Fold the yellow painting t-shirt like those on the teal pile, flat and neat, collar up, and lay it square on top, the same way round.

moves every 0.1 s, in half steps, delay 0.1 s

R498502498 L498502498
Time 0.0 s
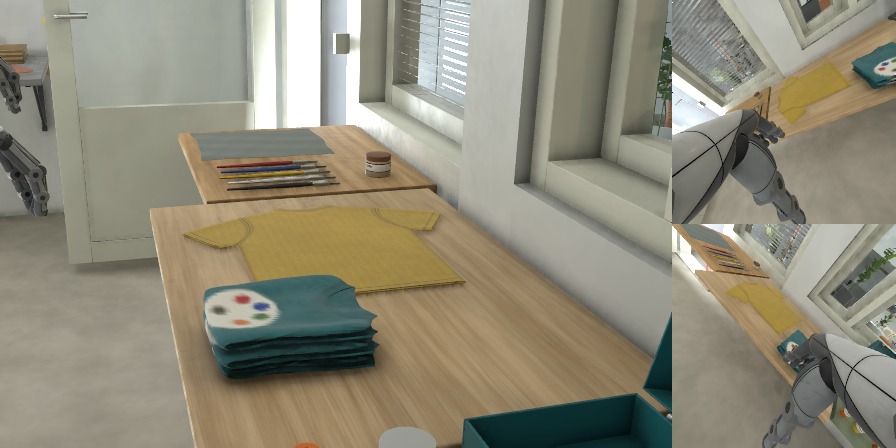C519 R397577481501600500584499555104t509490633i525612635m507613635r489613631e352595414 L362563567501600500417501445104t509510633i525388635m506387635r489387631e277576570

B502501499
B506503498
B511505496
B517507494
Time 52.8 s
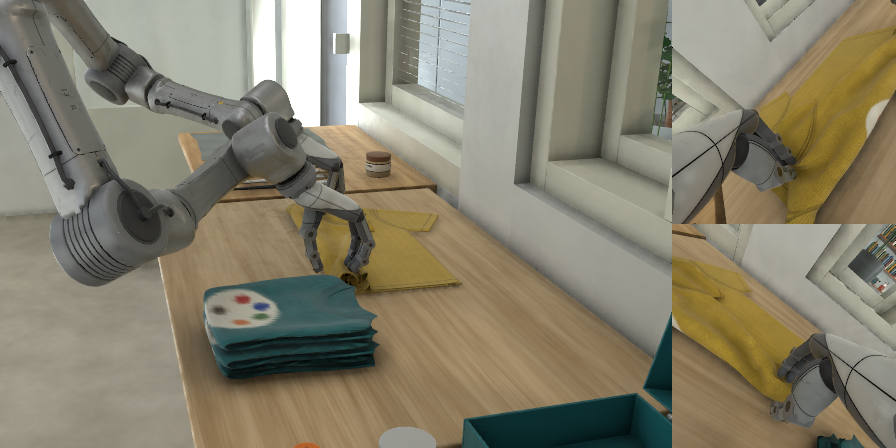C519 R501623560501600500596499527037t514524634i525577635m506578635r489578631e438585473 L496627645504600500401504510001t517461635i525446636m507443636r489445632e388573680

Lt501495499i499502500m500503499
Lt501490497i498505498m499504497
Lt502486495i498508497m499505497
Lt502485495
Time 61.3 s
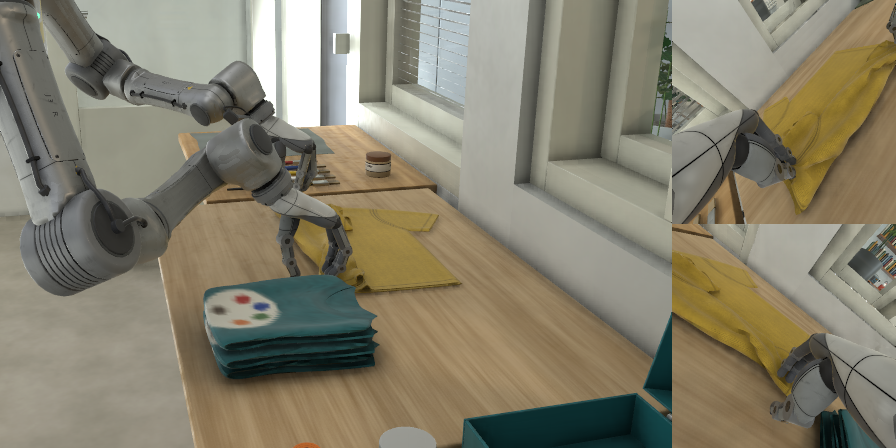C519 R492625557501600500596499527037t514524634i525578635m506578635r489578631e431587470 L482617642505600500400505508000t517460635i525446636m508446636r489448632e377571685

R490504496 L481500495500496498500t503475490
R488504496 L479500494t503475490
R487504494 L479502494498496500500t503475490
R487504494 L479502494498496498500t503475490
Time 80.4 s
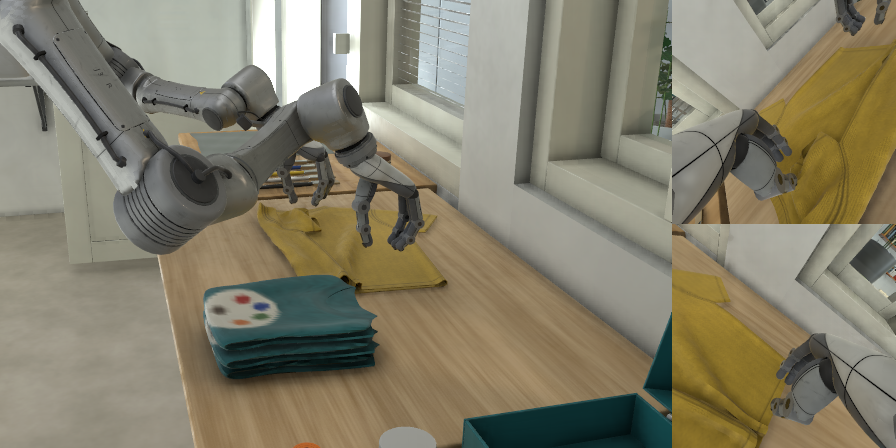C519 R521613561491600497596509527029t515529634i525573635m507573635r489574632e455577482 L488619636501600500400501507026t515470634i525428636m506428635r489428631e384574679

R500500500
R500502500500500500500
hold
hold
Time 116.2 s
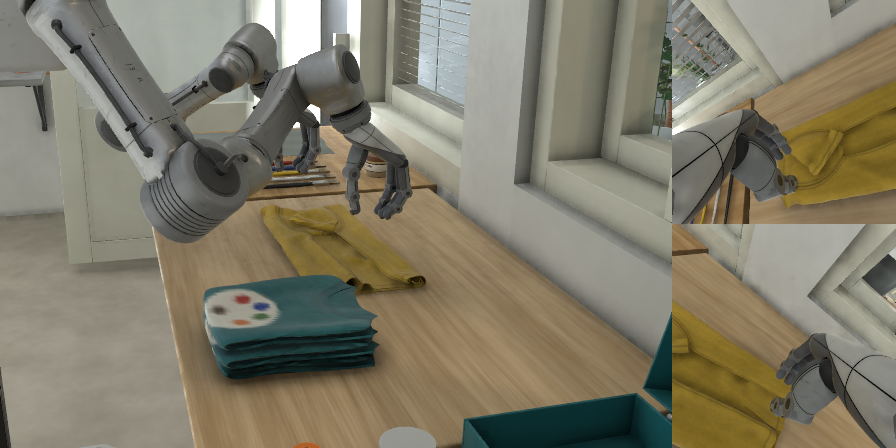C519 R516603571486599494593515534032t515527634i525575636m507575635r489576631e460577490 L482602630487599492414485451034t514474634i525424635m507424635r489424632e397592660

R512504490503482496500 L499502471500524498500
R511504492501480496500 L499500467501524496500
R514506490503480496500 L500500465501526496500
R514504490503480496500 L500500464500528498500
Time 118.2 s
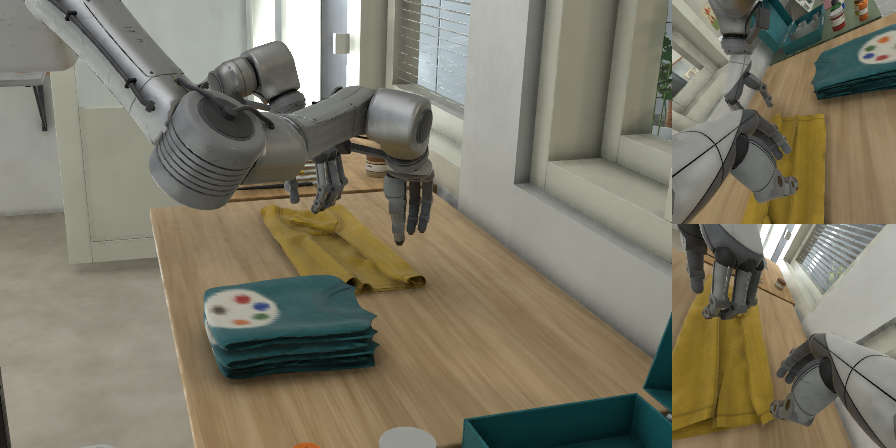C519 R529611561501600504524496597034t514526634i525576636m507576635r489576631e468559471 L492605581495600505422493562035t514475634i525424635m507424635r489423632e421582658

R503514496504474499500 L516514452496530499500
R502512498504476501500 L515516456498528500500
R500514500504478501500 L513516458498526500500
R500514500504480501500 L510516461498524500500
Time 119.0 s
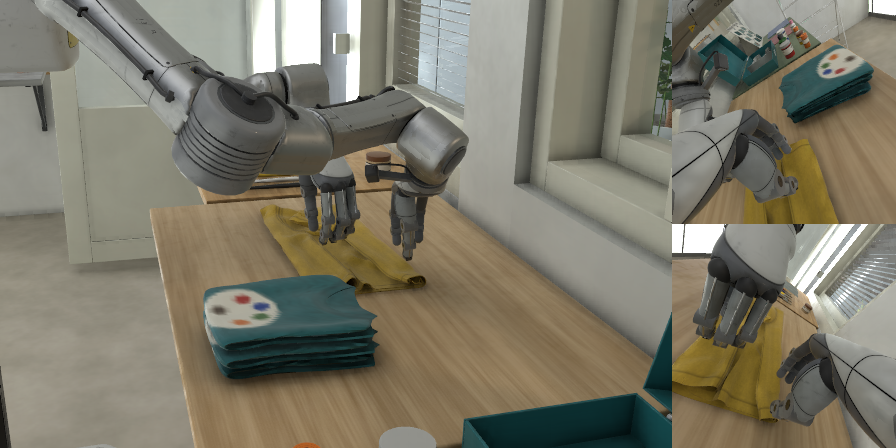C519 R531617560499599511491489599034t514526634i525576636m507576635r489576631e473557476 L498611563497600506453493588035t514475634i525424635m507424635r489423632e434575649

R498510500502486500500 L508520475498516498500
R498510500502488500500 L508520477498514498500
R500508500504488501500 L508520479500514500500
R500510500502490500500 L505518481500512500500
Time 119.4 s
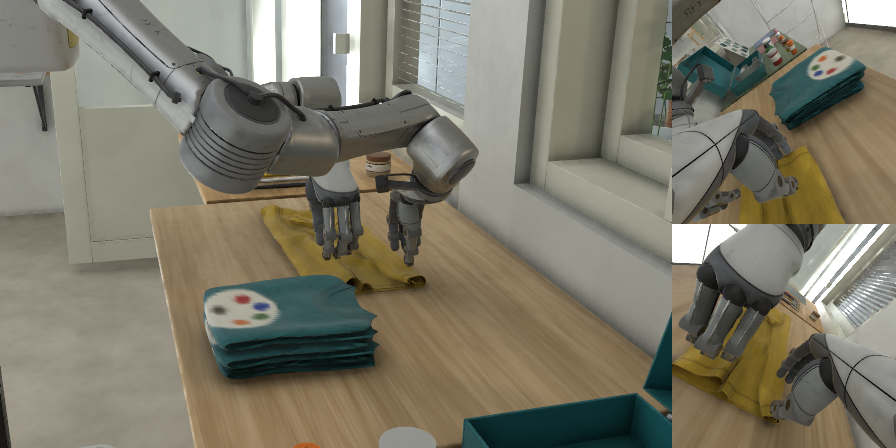C519 R531619560498599513482487598034t514526634i525576636m507576635r489576631e474557478 L499615558498600505462494592035t514475634i525424635m507424635r489423632e437574646

R500510502502492500500 L505518483500510500500
R500508502502492500500 L504518487498510500500
R500506502502494500500 L504512487498508500500
R498506502500496500500 L501508492500504498500
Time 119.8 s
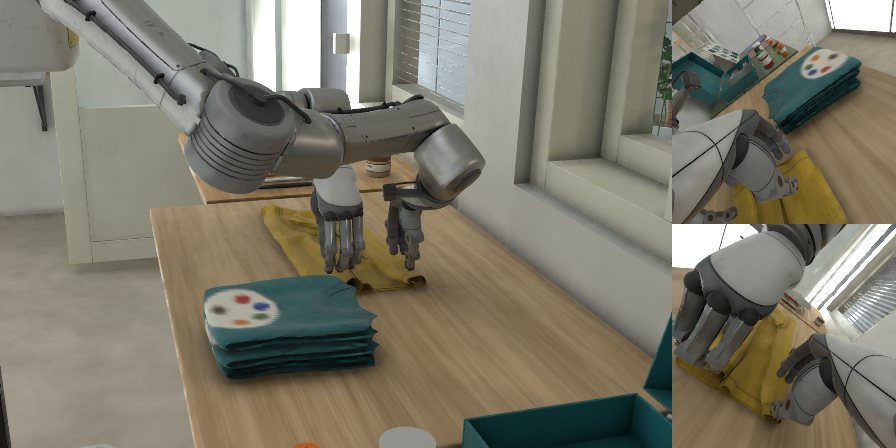C519 R531620560497599515475485596034t514526634i525576636m507576635r489576631e475558480 L501619554498600506471494595035t514475634i525424635m507424635r489423632e440572642

hold
hold
R500500502 L500500502
hold
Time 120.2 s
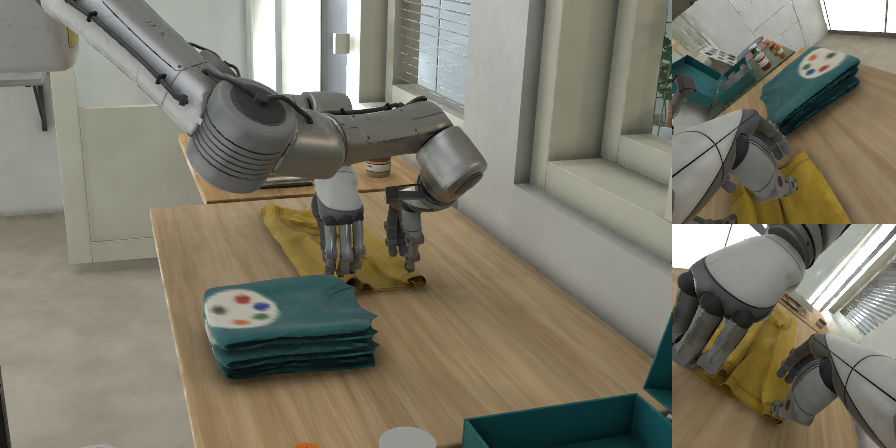C519 R531621560496599515474485595034t514526634i525576636m507576635r489576631e475558481 L501620553498600506472494596035t514475634i525424635m507424635r489423632e440571641

hold
hold
R498500502 L498502502
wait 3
R500502500
R502504498 L498504498
R505506497 L499506496
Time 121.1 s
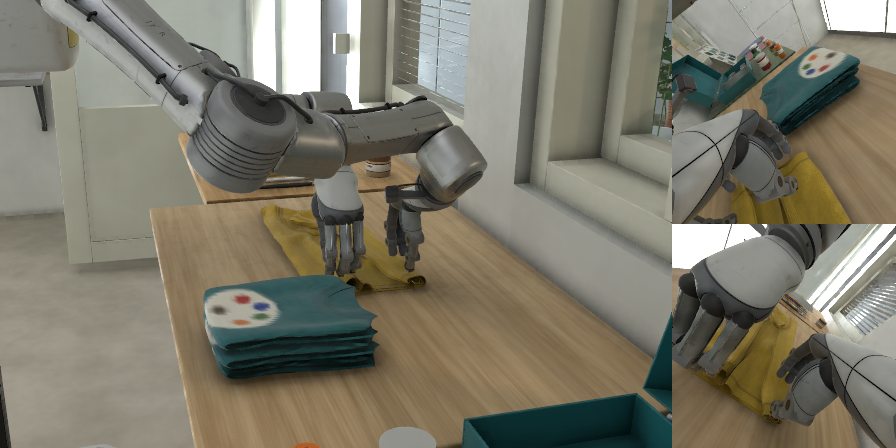C519 R531621560496599515474485595034t514526634i525576636m507576635r489576631e475558481 L501620553498600506472494596035t514475634i525424635m507424635r489423632e440571641

R505506497 L501510496
R505510497 L501512496
R505514497 L499514496
R504516499 L498518498
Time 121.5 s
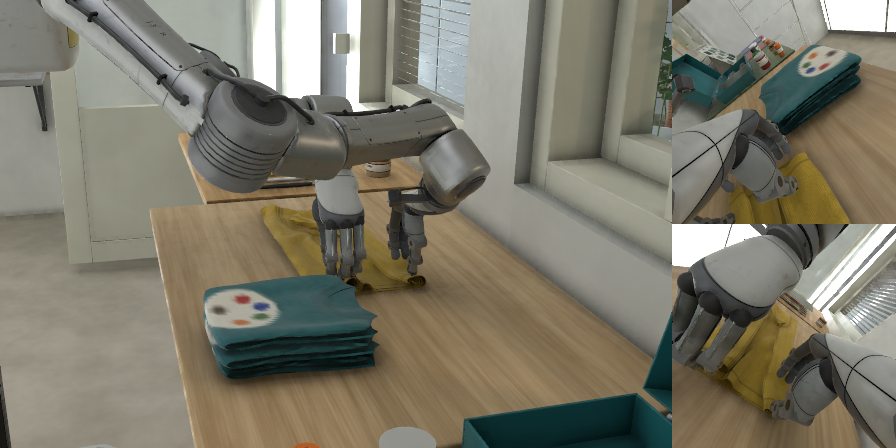C519 R532623558496599515474485595034t514526634i525576636m507576635r489576631e475558482 L501622552498600506472494596035t514475634i525424635m507424635r489423632e440572639

R502518500 L500520498
R500520500 L500520500
R500522500 L498520500
R500518502 L498516500
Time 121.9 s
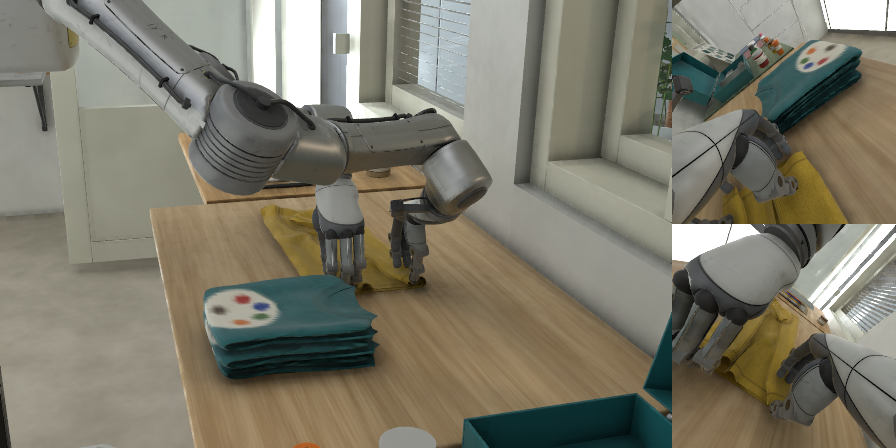C519 R533627558496599515474485595034t514526634i525576636m507576635r489576631e475560484 L501626552498600506472494596035t514475634i525424635m507424635r489423632e439573638

R500514502 L500514502
hold
L498504500
Rt500499500
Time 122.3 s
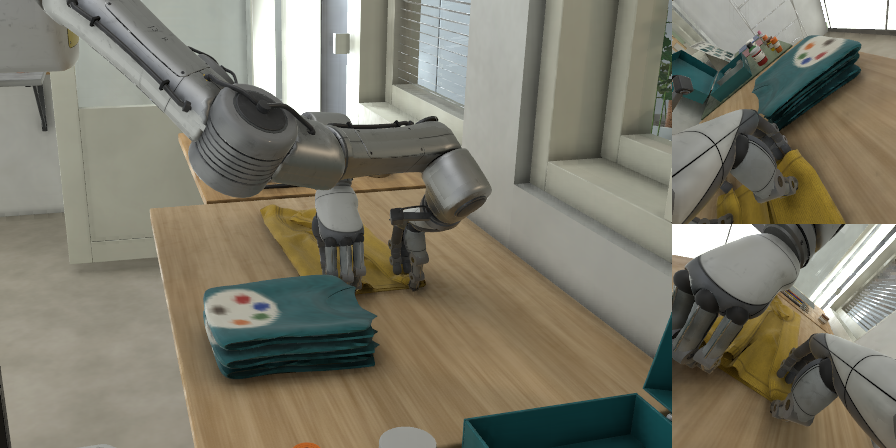C519 R533628558496599515474485595034t515526634i525576636m507576635r489576631e475560485 L501628552498600506472494596034t514475634i525424635m507424635r489423632e439573637

hold
R500504502t500502500i500497500m500498500r500499500 Lt500497500i500501500m500502500r500503500
R499506504498500500500t501505500i500493500m500495500r500495500 L499502504498500500500t501494500i500504500m500505500r500506500
R499506506496500499500 L499504506496500499500
R497506508t501505500i500493499m500495500r500495500 L499504506t501495500i500504500m500505500r500506500
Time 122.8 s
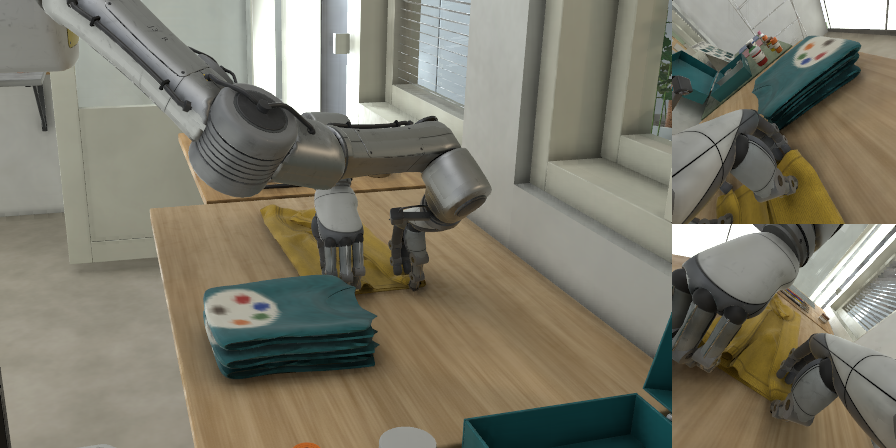C519 R533629558497599513474486596029t515527634i525572636m507573635r489574631e475560485 L501628552499600505472495596029t515472634i525426635m507427635r489427632e438573638

R497504508t501505500i500493499m500495500r500495500 L499502506498500500500t501495500i500504500m500505500r500506500
R497504506i500494500m500495500 L497502506i500504500m500505500r500506500
R497504506t501505500i500496500m500495500r500495500 L497502506t501495500i500504500m500505500r500506500
R497504506t501505500i500495500m500495500r500495500 Lt501495500i500504500m500505500r500506500
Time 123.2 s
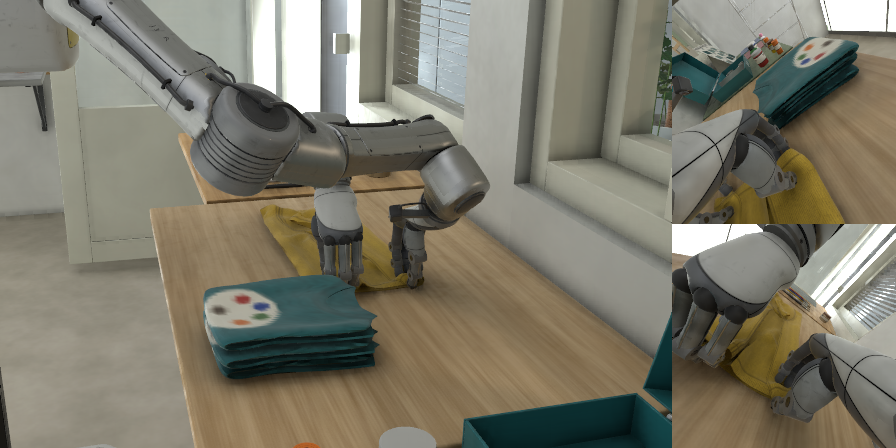C519 R533629559497599512474487596019t515531634i525565635m507568635r489568631e476560485 L501628553499600504472496596020t516468634i525431635m507432635r489434632e438574639

R495504505t501505500i500494500m500495500r500495500 L499504504t501495500i500504500m500505500r500506500
R495504505t501506500m500495500r500495500 L497504506t501494500i500504500m500506500r500506499
R497504506t501506500i500494500m500494500r500495500 L497504506t501494500i500504500m500506500r500506499
R497504506t501507500i500493500m500494500r500495500 L497504504t501494499i500505500m500506499r500506500
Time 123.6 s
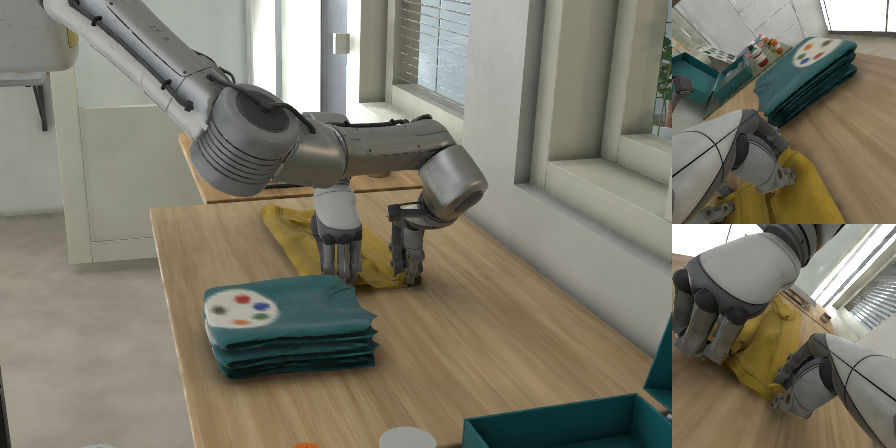C519 R532629560497599513474487596009t516536635i525559636m507562636r489562631e475561486 L501628554499600504472496596009t516463635i525436635m507439636r489442631e437574640

R497502504t501507500i500493499m500494500r500495500 L497504504t501493499i500505500m500507499r500505500
R497504504t501508499i499494498m500493499r500495500 L499504506t501493499i500505500m500507499r500504500
R497504504t501504499m500493499r500495500 L499504506t500498499i500506500m500507499
R497504506t501509497i499495498m499497498r500495500 L499504506i500506499m500502498r500502500
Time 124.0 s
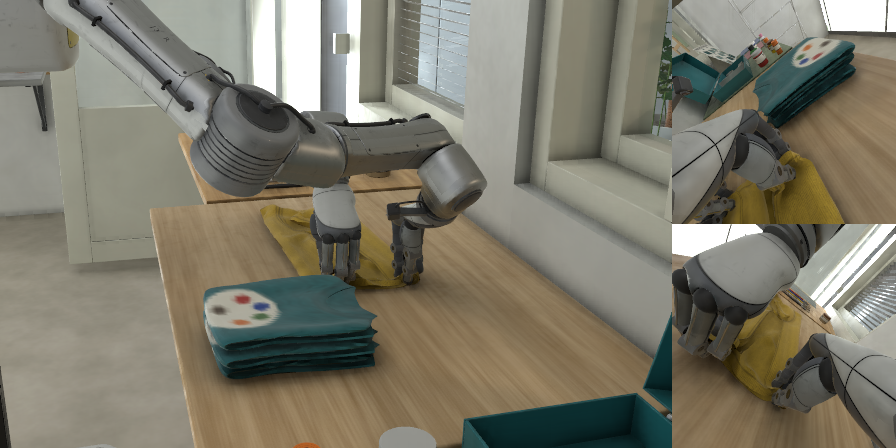C519 R532628561497599513474487596002t516537636i526555636m507557637r489556631e475561486 L500628555499600504472496596003t517461635i525440636m507442637r489447631e437574641

R497506506t502514496i498493498m499497498 L497506508i500507499m499501498
Rt502517495i498492497m499496497 Lt501496499i499506499m499503499
Rt502517495m500496498 L499504504t501492498i499503499m499505499
R500504502t502516495 Lt501487496i498505497m500506498
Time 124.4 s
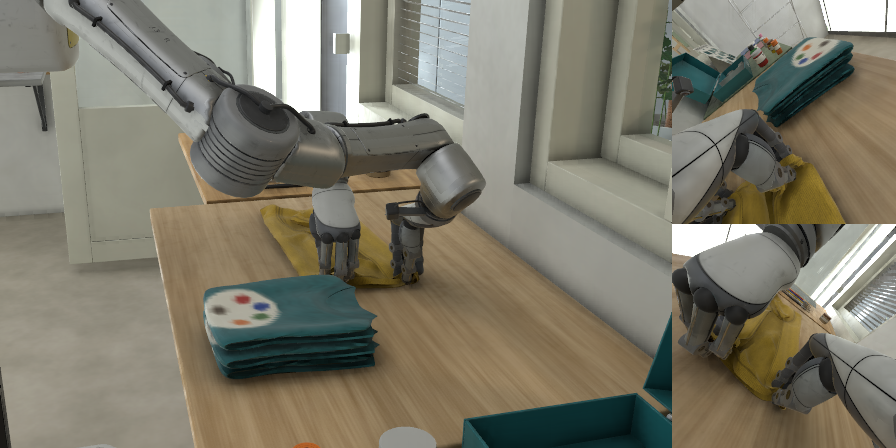C519 R531628562497599513474487596001t516538636i526554636m506556636r489552631e475561486 L500628555499600504472496596003t516463635i526445636m506443636r489448632e437574642

Rt502516495 Lt502485496i498505497m500506497
Rt502516495 Lt502485496i499504498
Rt502516495 Lt502485496
R498502502t502520494i497490496m499495497 L498502502t502481494i499506497m499507497
R497492504498500500500t503526491i496487495m499493497 L497492504498500500500t503475491i498509495m499508496
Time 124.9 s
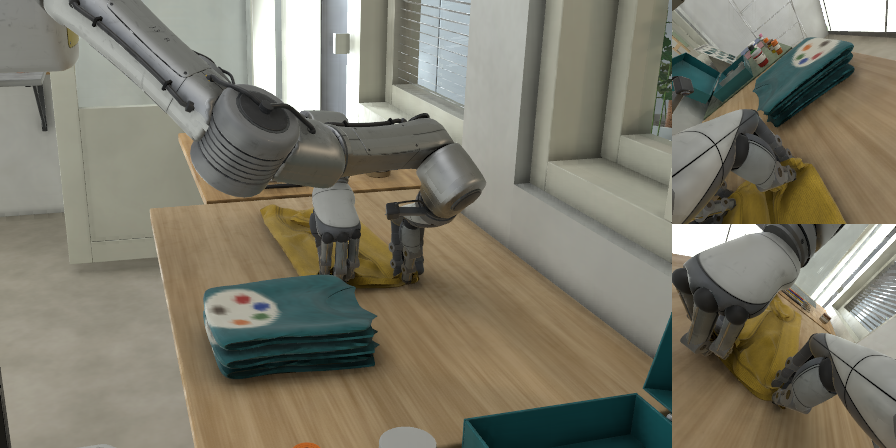C519 R531628562497599513474487596001t516538635i526554636m507557636r489551631e475561486 L500628555499600504472496596001t516463635i524447635m507445636r489449632e437574642

R497482506496500499500t503526491e513472482 L497482506t503475491i498509495m499509496
R497474506496500497500t503525490 L497474506496500499500t503474491i498509496
R497470506496500497500t503526491i495487495m499491496 L495472507496500499500t503474491
R497470508496500499500t503526491 L494470509496500499500t503474491m500509496
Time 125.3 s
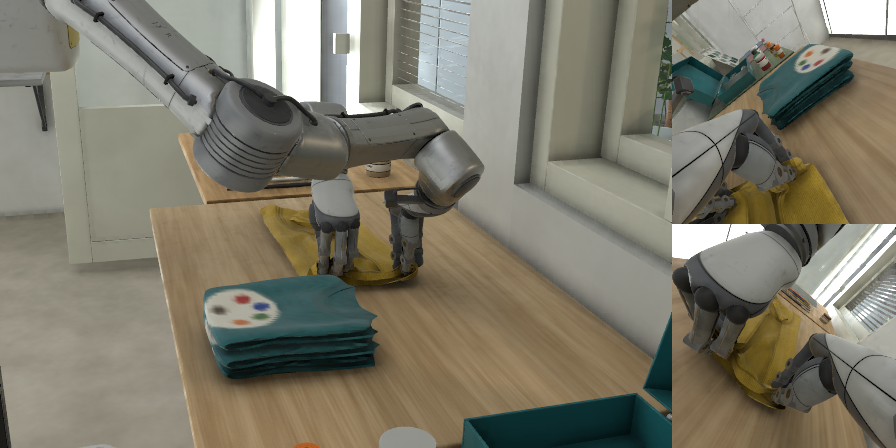C519 R531624563498599510474490596000t517539636i526554636m506557636r489551631e476559484 L500623556499600502472498596000t516462635i525448635m506445636r489449632e437574644

R496470510496500499500t503526491 L496468510496500499500t503474491i497509496
R496468512496500499500t503525490i498485494 L496468512494500499500t503474491
R494466513494500499500t503525490 L496468513494500499500t503474491
R493466517494500499500t503525490 L495468515494500499500t503474491i498510496
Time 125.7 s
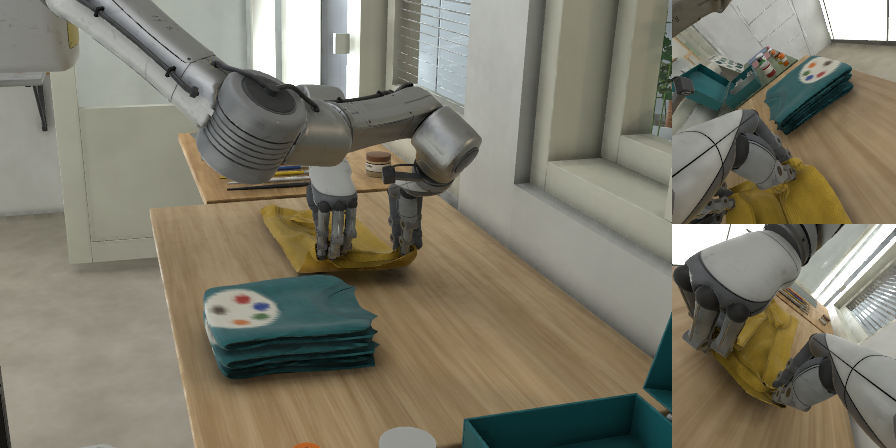C519 R531617564498600507473493596000t517540636i526554636m506556636r489551631e478556483 L499616558500600499472501596000t516462635i524448635m507445637r489449632e437574648

R493466517494500499500t503525490 L495466515494500497500t503474491
R491466519494500499500t503525490i494488495 L493468517494500499500t503474490m499510495
R493470517496500497500t503525490 L493472515496500499500t503474490
R496482512t503525490 L496484510498500500500t503474490
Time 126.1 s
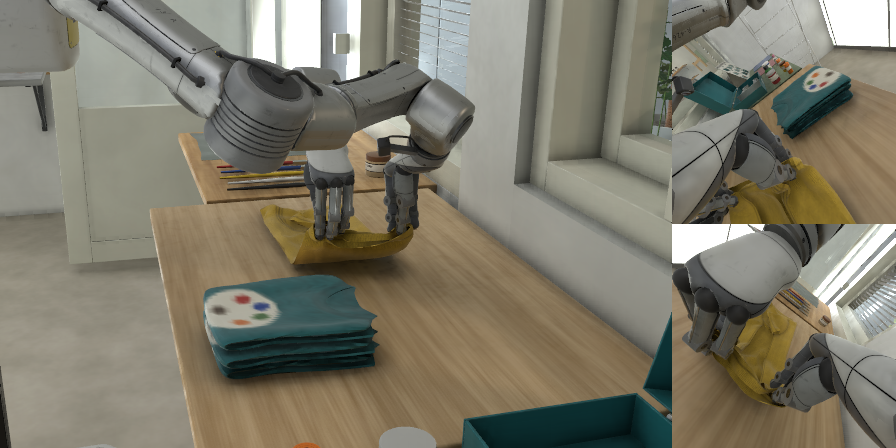C519 R529609568500600502473498596000t517540635i528553635m506556636r489551631e480552482 L498608562502600494472506596000t516461635i524447635m508445637r489449632e435573655

R497494504500500500500t503525490 Lt503474490
Rt503525491 L498502500t503474490
Rt503525491 Lt503474490
Rt503525490 Lt503474490
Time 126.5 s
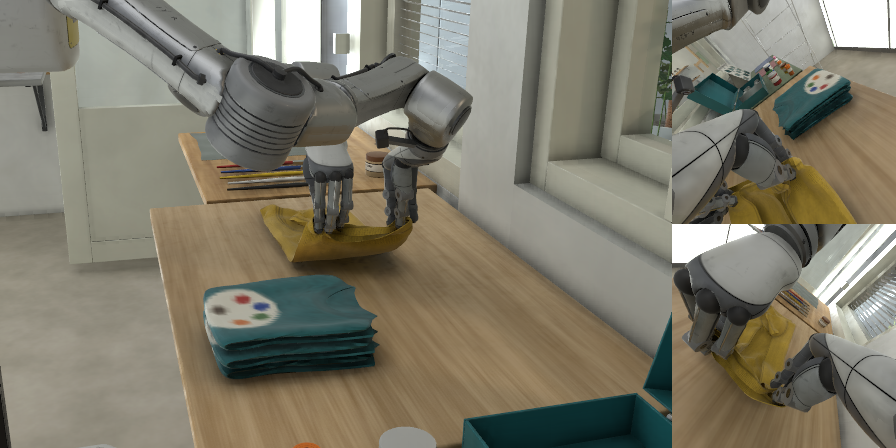C519 R529608568500600502473498596000t517540635i528553635m506556636r489551631e480552482 L498607562502600494472506596000t516461635i524447635m508445637r489449632e435573655

Rt503525490 Lt503474490
R497502504t503525490 Lt503474490
Rt503525490 Lt503474490
Rt503525490 Lt503474490
Rt503525490 Lt503474490
Rt503525491 Lt503474490
R498500502t503525491 Lt503474490
R496488512496500499500t503525490 L496490510498500500500t503474490
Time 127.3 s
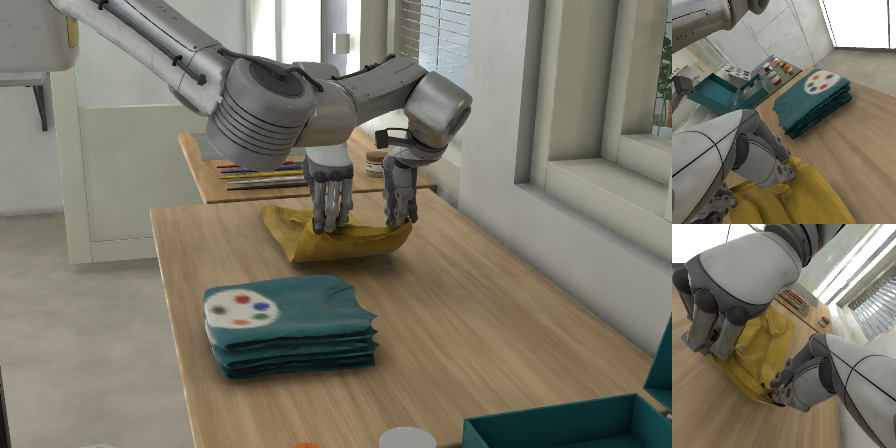C519 R529608569500600502473498596000t517540635i528553635m506556636r489551631e480552482 L498607562502600494472506596000t516461635i524447635m508445637r489449632e435573655

R492474523494500499500t503525490 L490474523496500499500t503474490
R488466535494500497500t503525490 L488466535494500499500t503474490
R483464540494500497500t503525490 L487466540492500499500t503474490
R485464542492500497500t503525491 L487468542492500499500t503474490
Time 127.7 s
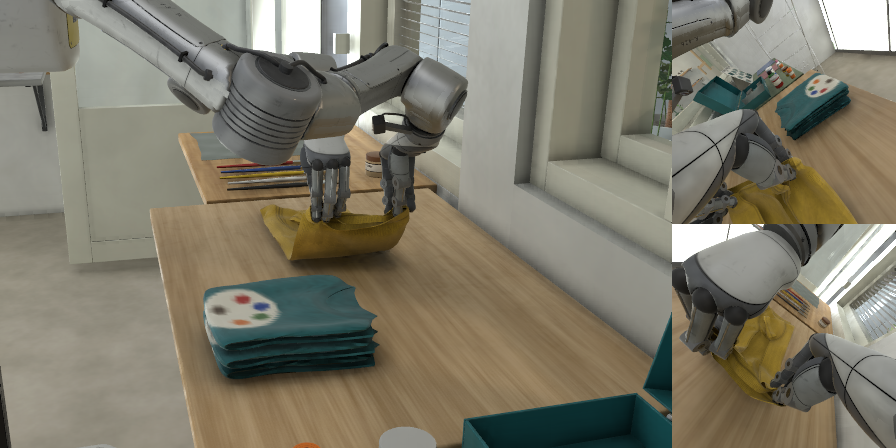C519 R527602574501600499474501596000t517540635i528553635m506556636r489551631e483549485 L496601567502600491472510596000t516461635i524447635m508445637r489449632e433572662

R485468544492500499500t503525491 L485470544494500497500t503474490
R484472548492500499500t503525490 L484472546494500499500t503474490
R484476550494500499500t503525490 L482476550494500499500t503474490
R483476552494500497500t503525490 L481478552492500499500t503474490
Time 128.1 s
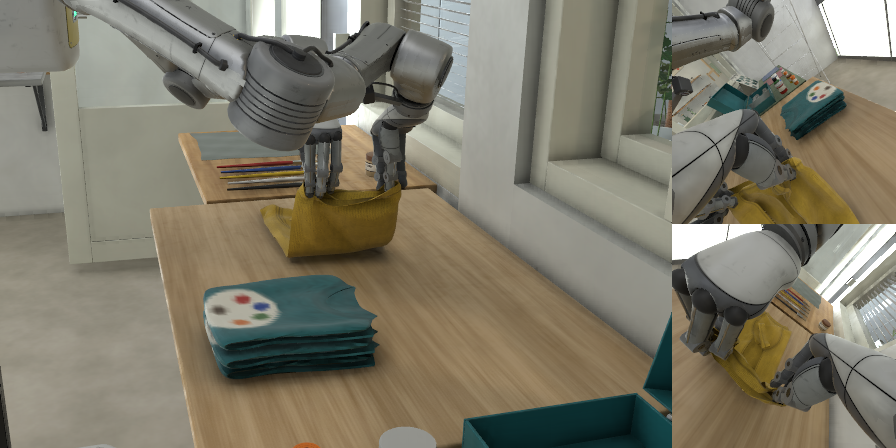C519 R524595583502600493474507596000t517540635i528553635m506556636r489551631e487547492 L493594576504599486472515595000t516461635i524447635m508445637r489449632e428572672

R481478556492500497500t503525490 L483478554492500499500t503474490
R480480558492500499500t503525491 L483480556494502499500t503474490
R480484560492500499500t503525491 L482484558494502499500t503474490
R480490560492500497500t503525491 L482490560492500499500t503474490
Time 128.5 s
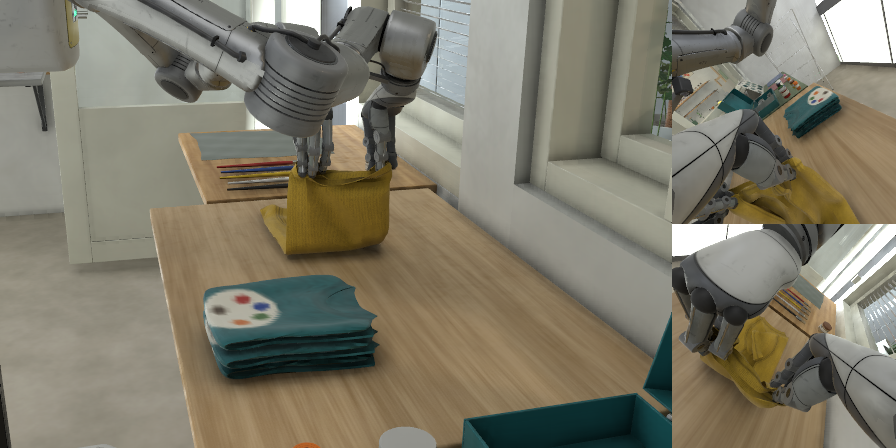C519 R520590595503599488474513596000t517540635i528553635m506556636r489551631e491545503 L489590588506598481473520594000t516461635i524447635m508445637r489449632e421570683

R482494558492500497500t503525490 L484494562492500499500t503474490
R480498558494500497500t503525490 L482498562494500499500t503474490
R478502557494500497500t503525490 L482502560494500499500t503474490
R478506557492500497500t503525491 L482504558492500499500t503474490
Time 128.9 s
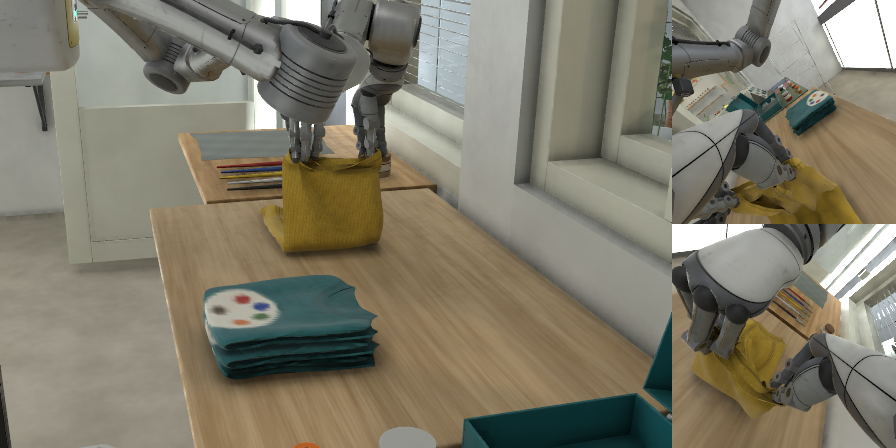C519 R517589607505598482474518595000t517540635i528553635m506556636r489551631e493544515 L486588601507597476474525593000t516461635i524447635m508445637r489449632e411568693

R480508558492500497500t503525491 L482508558492500499500t503474490
R480510558494500497500t503525491 L482510558494500499500t503474490
R483510556494500497500t503525490 L481514556494500499500t503474490
R483510552494500497500t503525490 L482516550494500499500t503474490
